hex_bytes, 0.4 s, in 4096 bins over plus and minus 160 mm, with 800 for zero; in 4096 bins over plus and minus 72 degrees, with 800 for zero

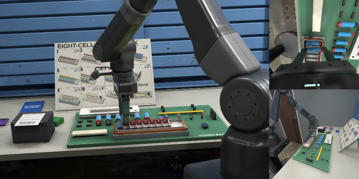R -50 399 1160, 0 100 0, -20 0 98, 64. Camera 476, -1 26 97, 100 4 0

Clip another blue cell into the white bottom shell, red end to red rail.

7CE7C38168008018B6899
